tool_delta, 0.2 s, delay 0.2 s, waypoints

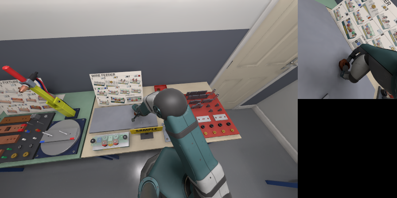R -106 772 395, 0 100 0, -54 0 84, 7, tips 18 31 107, 18 62 108, 7 44 69. Base. Head 34 55. Camera 807, 0 82 58, 100 0 0

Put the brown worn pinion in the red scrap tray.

R486503430501500500493t500509496i501491496m500501497 B500500500 E499500
